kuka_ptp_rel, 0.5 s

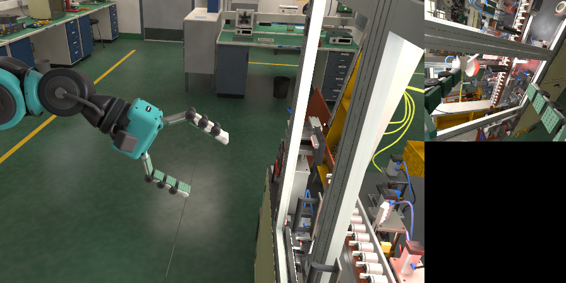R joints 75 -17 51 -18 32 -69, 298 -533 1485, 6 -86 -50, -4 50 -87, 116. Camera -202 -581 1812, 87 7 -48, 10 -99 4

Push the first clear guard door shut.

END
